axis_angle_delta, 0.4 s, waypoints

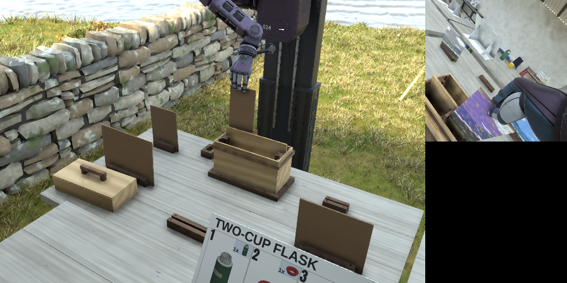R 449 41 328, 9 0 -100, 98 17 9, 0, tips 14 32 104, 18 44 106, 4 42 104, -10 39 102, -23 39 92. Base. Camera 1672 655 893, -75 -45 -49, -52 86 1

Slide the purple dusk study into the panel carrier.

position: 0.0 0.1 -0.1; rotation: 0.34 0.24 0.91 1.7; thumb: 0.0 2.4 -1.1; index: -0.2 -1.5 -0.7; middle: 0.0 -0.8 -0.4; ring: 0.1 -0.2 -0.1; little: 0.0 0.0 0.0
base: 0.0 0.0 0.0
